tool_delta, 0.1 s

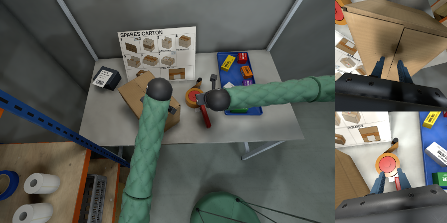R 136 705 428, -11 81 58, 98 0 18, 34. L -106 637 372, -25 90 36, -82 0 -58, 36. Base. Camera 845, -5 90 44, 100 6 0

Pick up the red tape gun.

R471504510500505500522 L505501509500501500499 B500500500
